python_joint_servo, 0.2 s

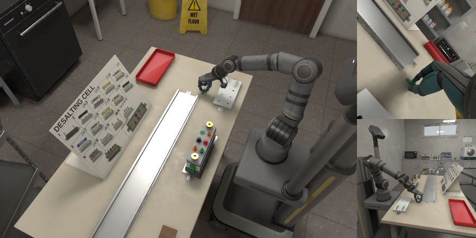R joints -73 -27 -93 118 -14 28 -23, 449 -146 19, 0 1 -100, 100 10 0, 1, tips 13 30 105, 14 51 106, 5 37 53. Torso joints 386. Base. Camera 189 754 1033, 24 -54 -80, -92 -40 0
arm.servo_j([-1.273, -0.463, -1.626, 2.068, -0.243, 0.486, -0.410])
arm.gripper.move(0.001)
arm.move_thumb(0.013, 0.030, 0.105)
arm.move_index(0.014, 0.051, 0.106)
arm.move_middle(0.005, 0.037, 0.053)
torso.move(0.386)
base.move(0.000, 0.000, 0.000)

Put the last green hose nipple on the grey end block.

arm.servo_j([-1.186, -0.382, -1.568, 2.117, -0.204, 0.437, -0.333])
arm.gripper.move(0.000)
arm.move_thumb(0.014, 0.040, 0.102)
arm.move_index(0.015, 0.041, 0.102)
arm.move_middle(0.005, 0.037, 0.054)
